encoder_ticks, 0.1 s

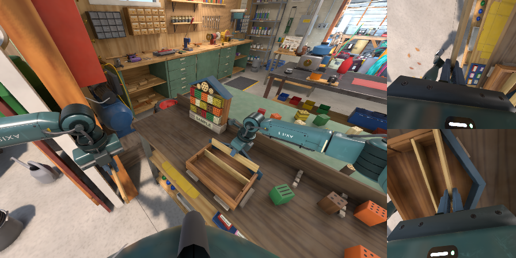R joints 73 40 -89 83 -101 67 -1, 539 -192 82, 13 14 -98, 70 -71 -1, 7. L joints 99 66 -105 122 -91 82 -85, 376 272 190, 1 0 -100, 64 -77 1, 7. Torso joints 469. Base. Head 0 40. Camera 114 0 587, 77 0 -64, 0 -100 0
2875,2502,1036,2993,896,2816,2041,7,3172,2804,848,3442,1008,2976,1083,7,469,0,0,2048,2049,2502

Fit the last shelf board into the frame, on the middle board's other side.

2872,2498,1035,2988,892,2811,2041,0,3172,2804,848,3441,1009,2976,1082,0,469,0,0,2048,2049,2502
